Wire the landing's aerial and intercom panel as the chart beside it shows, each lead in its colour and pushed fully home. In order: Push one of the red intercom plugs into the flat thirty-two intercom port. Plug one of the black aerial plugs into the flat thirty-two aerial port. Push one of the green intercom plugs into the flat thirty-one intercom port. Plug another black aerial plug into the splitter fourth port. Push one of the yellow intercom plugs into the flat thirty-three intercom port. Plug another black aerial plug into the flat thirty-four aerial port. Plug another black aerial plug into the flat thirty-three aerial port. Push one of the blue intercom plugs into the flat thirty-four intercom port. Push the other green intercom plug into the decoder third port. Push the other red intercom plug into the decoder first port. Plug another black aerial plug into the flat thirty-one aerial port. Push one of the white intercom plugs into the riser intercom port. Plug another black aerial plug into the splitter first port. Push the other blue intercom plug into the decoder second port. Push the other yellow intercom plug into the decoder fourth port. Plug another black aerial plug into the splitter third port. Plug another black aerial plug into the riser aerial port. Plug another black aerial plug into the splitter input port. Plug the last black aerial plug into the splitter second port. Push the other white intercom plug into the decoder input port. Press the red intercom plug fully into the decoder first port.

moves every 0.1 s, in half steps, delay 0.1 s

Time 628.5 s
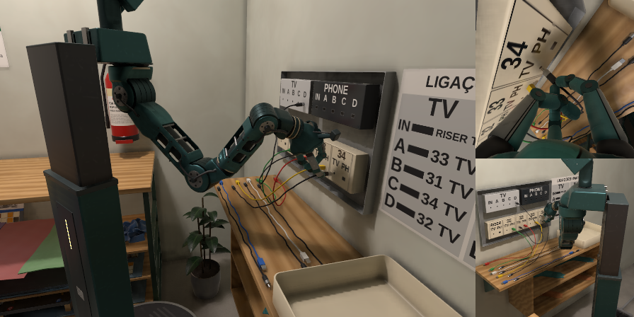C517 R561568438551585516419553475016t500529605i509505651m492504650e475575447

R508498504
R510498503
R508500501
R508500501
hold
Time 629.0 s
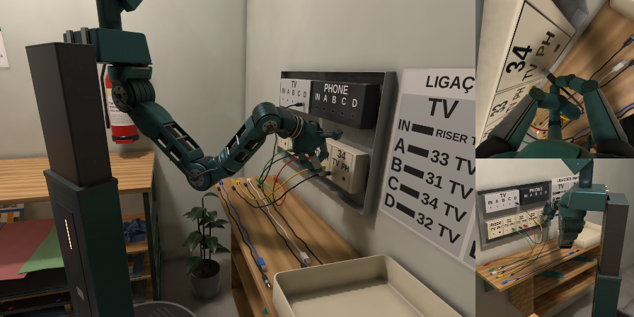C517 R562568439550585516419553475016t500529605i510506651m492504650e476574447

hold
hold
hold
hold
hold
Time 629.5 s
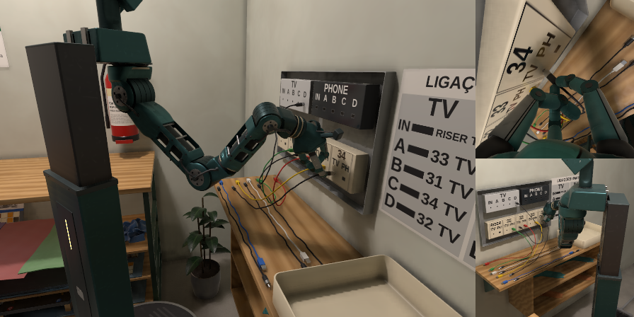C517 R562568439551585516419553475016t500529605i510506651m492504650e476574447

hold
hold
hold
hold
hold
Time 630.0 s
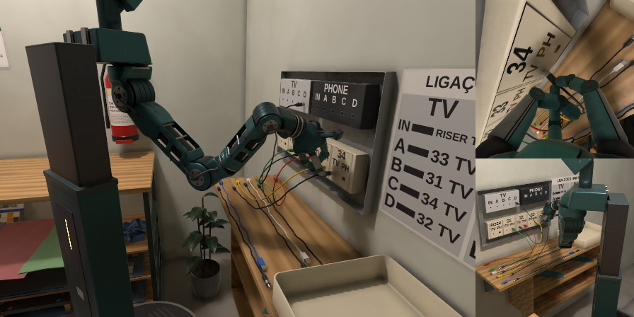C517 R562568439551585516419553475016t500529605i510506651m492504650e476574447

hold
hold
hold
hold
hold
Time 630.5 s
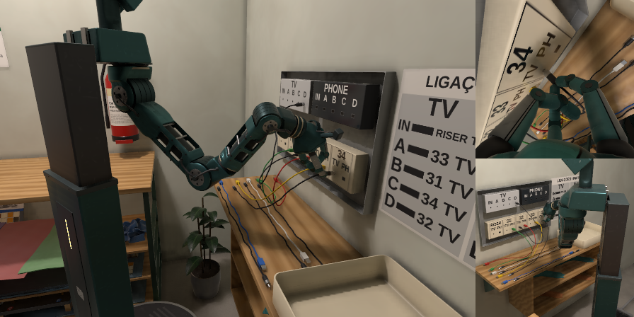C517 R562568439551585516419553475016t500529605i510506651m492504650e476574447

hold
hold
hold
R508504504
R514506505
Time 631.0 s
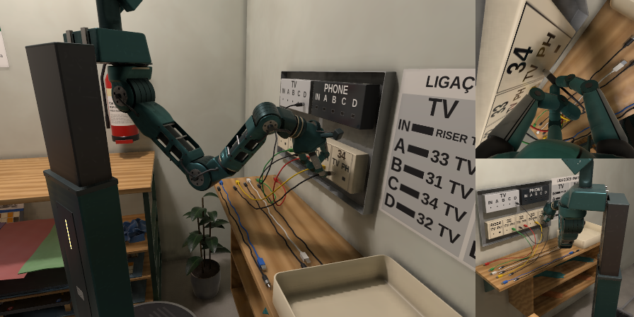C517 R562568439551585516419553475016t500529605i510506651m493504650e476574447

R518506507
R520504507
R520504507
R519504506t500500499
hold
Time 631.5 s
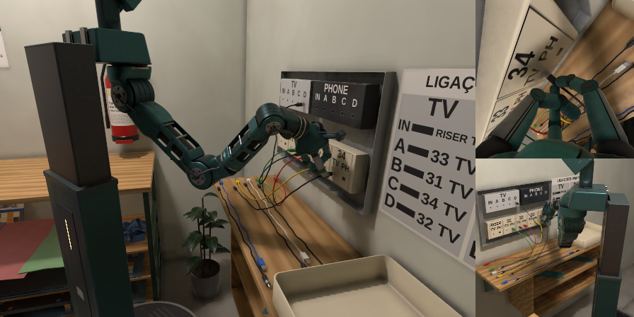C517 R564569439550585516419553475016t500529605i509505650m492505650e477573448

R518504507
Rt500500501
R518504507
hold
hold
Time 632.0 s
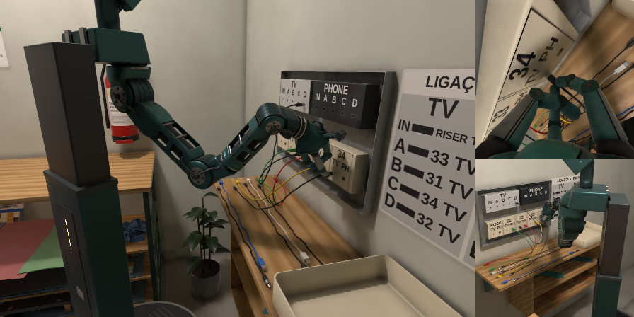C517 R564569439550585516419553475017t500529605i509505650m492505650e478573448

hold
hold
hold
hold
hold
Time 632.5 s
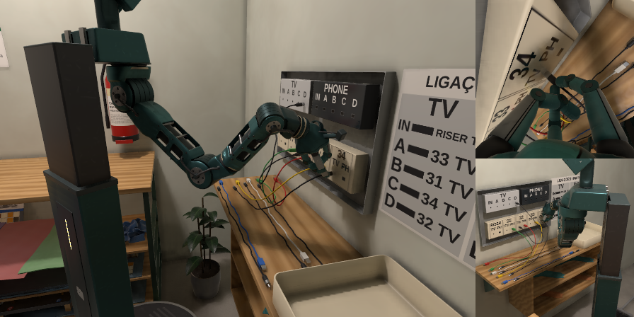C517 R564569439550585516419553475017t500529605i509505650m492505650e478573448

hold
hold
hold
hold
hold
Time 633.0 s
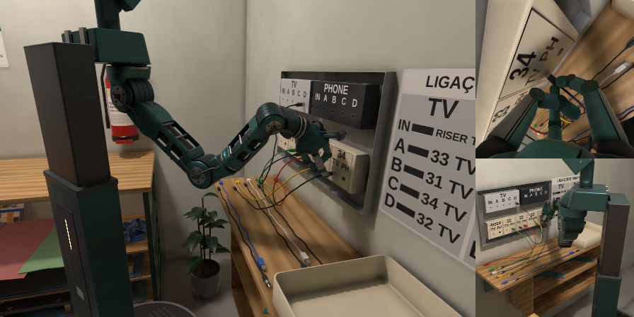C517 R564569439550585516419553475017t500529605i509505650m492505650e478573448

hold
hold
R511504504
R504502502
R498502501
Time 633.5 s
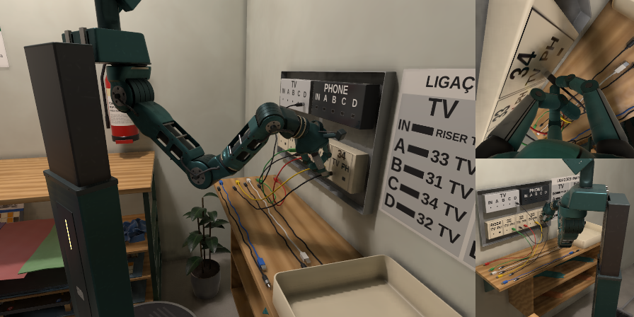C517 R564568439550585516419553475016t500529605i509505650m492505650e477573448

R494502499
R494502499
Rt500500501
R497500500
hold
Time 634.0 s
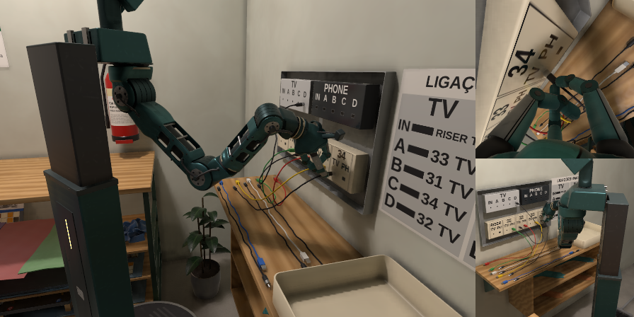C517 R564569439551585516419553475015t500530606i509505650m493504649e477574447

Ri506503500m493504501
Ri509505499m491505499
Rt500500499
Rt500500498i507504500m490506501
Ri501501502m496502503
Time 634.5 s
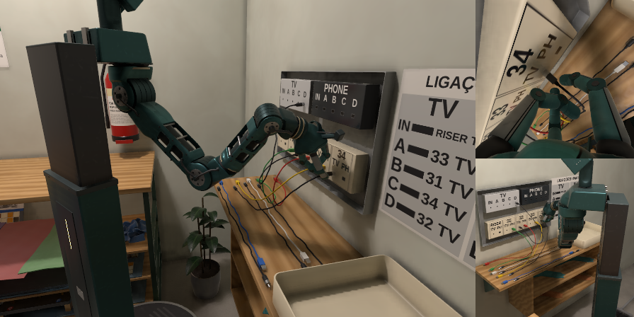C517 R563569439551585516419553475028t500529605i517510649m485509648e476574447

Ri499499503m499500504
Rt500500501
Ri498499501m502499501
Rt500500502
hold
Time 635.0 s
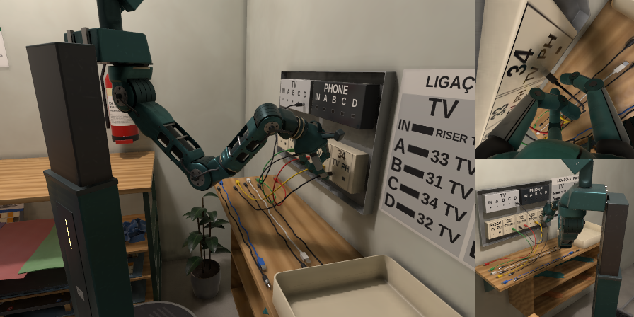C517 R563569439551585516419553475028t500530606i516509652m484509652e476574447

hold
hold
hold
hold
hold
